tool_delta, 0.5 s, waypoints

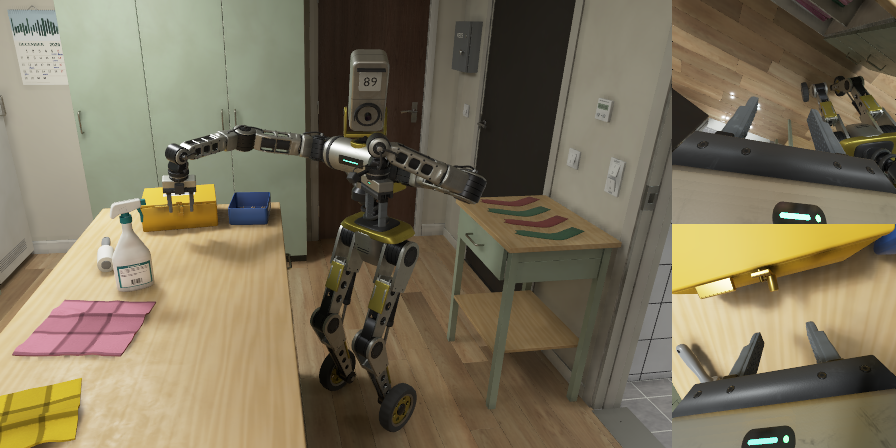R -545 631 1704, -8 98 16, 96 4 27, 60. L 118 524 1352, 0 100 -1, -37 1 93, 70. Base. Camera 746, 0 37 93, 100 -1 0

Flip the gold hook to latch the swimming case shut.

R496502495500500500508 B500500500
